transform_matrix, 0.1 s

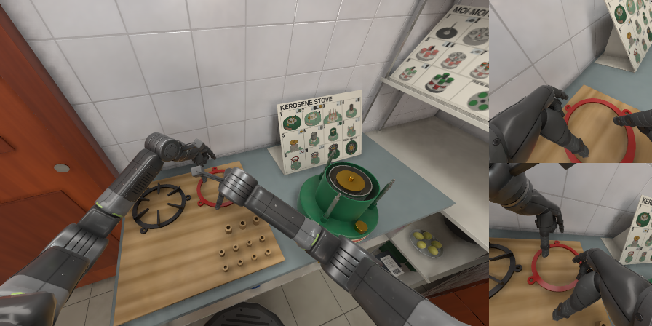R 450 114 107, 3 34 -94, 99 -10 0, 72, tips 15 -12 123, 15 105 124, 6 44 74, -10 41 66, -21 39 59. L 556 184 105, -4 -34 -94, -99 10 0, 72, tips 15 12 123, 15 -105 124, 6 -43 74, -10 -40 66, -22 -39 60. Base. Head 5 45. Camera 74 9 631, 70 6 -71, 9 -100 0
right matrix: 0.099 0.995 0.032 0.450 0.936 -0.104 0.336 0.114 0.338 -0.003 -0.941 0.107; gripper: 0.072; thumb: 0.015 -0.012 0.123; index: 0.015 0.105 0.124; middle: 0.006 0.044 0.074; ring: -0.010 0.041 0.066; little: -0.021 0.039 0.059
left matrix: -0.095 -0.995 -0.036 0.556 -0.935 0.101 -0.340 0.184 0.342 0.001 -0.940 0.105; gripper: 0.072; thumb: 0.015 0.012 0.123; index: 0.015 -0.105 0.124; middle: 0.006 -0.043 0.074; ring: -0.010 -0.040 0.066; little: -0.022 -0.039 0.060
base: 0.000 0.000 0.000
head: 0.087 0.787

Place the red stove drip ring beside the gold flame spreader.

right matrix: 0.099 0.995 0.032 0.449 0.936 -0.104 0.336 0.122 0.338 -0.003 -0.941 0.103; gripper: 0.067; thumb: 0.015 -0.005 0.125; index: 0.015 0.103 0.125; ring: -0.010 0.040 0.065; little: -0.021 0.040 0.059
left matrix: -0.095 -0.995 -0.036 0.565 -0.935 0.101 -0.340 0.178 0.342 0.001 -0.940 0.103; gripper: 0.068; thumb: 0.015 0.010 0.124; index: 0.015 -0.097 0.126; little: -0.021 -0.039 0.061
